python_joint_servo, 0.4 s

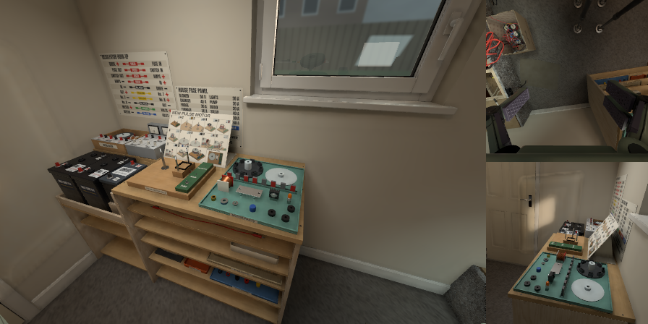R joints 116 110 -50 116 129 -113 16, 426 -245 223, 0 0 -100, 0 100 0, 120. Torso joints 565. Base. Head 28 29. Camera 236 42 501, 77 41 -48, 47 -88 0
arm.servo_j([2.020, 1.925, -0.873, 2.032, 2.249, -1.966, 0.284])
arm.gripper.move(0.120)
torso.move(0.565)
base.move(0.000, 0.000, 0.000)
head.move(0.485, 0.505)

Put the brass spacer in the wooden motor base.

arm.servo_j([2.019, 1.926, -0.872, 2.034, 2.250, -1.966, 0.286])
base.move(0.002, 0.006, 0.004)
